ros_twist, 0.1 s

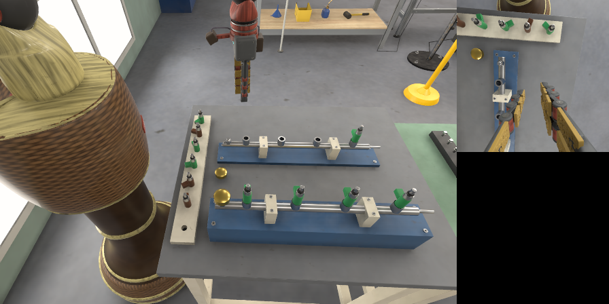R 513 -57 180, 1 0 -100, 25 97 0, 30. Base. Camera 286 -631 631, 19 62 -76, 95 -32 -2

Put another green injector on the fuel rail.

twist: {linear: {x: -0.218, y: 0.156, z: -0.051}, angular: {x: -0.01, y: 0.01, z: 1.25}}
gripper: {position: 0.030}
cmd_vel: {linear: {x: 0.000, y: 0.000}, angular: {z: 0.00}}
